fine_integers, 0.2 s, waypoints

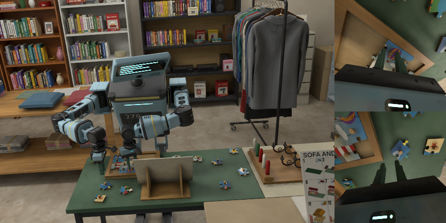R 562 -174 75, -1 0 -100, 100 2 -1, 26. L 485 -29 45, 0 0 -100, 39 -92 0, 26. Base. Camera 1976 233 962, -93 -3 -38, -1 100 -6
56219,-17407,7521,-21939,-22446,67,2569,48524,-2901,4533,30771,6323,67,2569,0,0,0

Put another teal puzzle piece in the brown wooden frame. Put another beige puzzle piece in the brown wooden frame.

56863,-16323,7887,-21934,-22450,82,2569,48527,-1662,7068,30872,5787,70,2569,-9,22,0
